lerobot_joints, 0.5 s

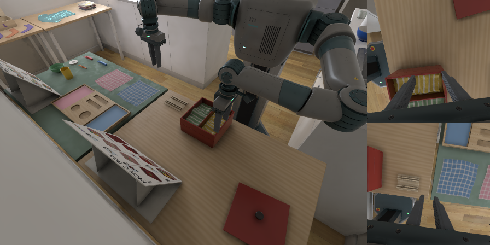R joints 86 77 -73 127 -83 101 -129, 433 -417 230, 0 0 -100, -1 -100 0, 25. L joints 83 23 -85 111 -95 94 -1, 527 42 135, 0 0 -100, 100 2 0, 74. Torso joints 665. Base. Camera 1027 232 722, -52 -42 -75, -60 80 -3
{"right_j1.pos": 86.3, "right_j2.pos": 77.1, "right_j3.pos": -73.0, "right_j4.pos": 127.4, "right_j5.pos": -82.6, "right_j6.pos": 101.2, "right_j7.pos": -128.7, "right_grip.pos": 20, "left_j1.pos": 82.7, "left_j2.pos": 23.1, "left_j3.pos": -84.7, "left_j4.pos": 110.8, "left_j5.pos": -95.5, "left_j6.pos": 94.3, "left_j7.pos": -1.5, "left_grip.pos": 57, "t1.pos": 664.5, "forward.pos": 0.0, "left.pos": 0.0, "turn_left.pos": 0.0}

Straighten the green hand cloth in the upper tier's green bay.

{"right_j1.pos": 86.2, "right_j2.pos": 77.2, "right_j3.pos": -73.0, "right_j4.pos": 127.4, "right_j5.pos": -82.6, "right_j6.pos": 101.2, "right_j7.pos": -128.7, "right_grip.pos": 20, "left_j1.pos": 83.9, "left_j2.pos": 31.0, "left_j3.pos": -83.4, "left_j4.pos": 105.7, "left_j5.pos": -94.0, "left_j6.pos": 94.9, "left_j7.pos": -12.5, "left_grip.pos": 54, "t1.pos": 664.5, "forward.pos": 0.1, "left.pos": 0.0, "turn_left.pos": 0.0}
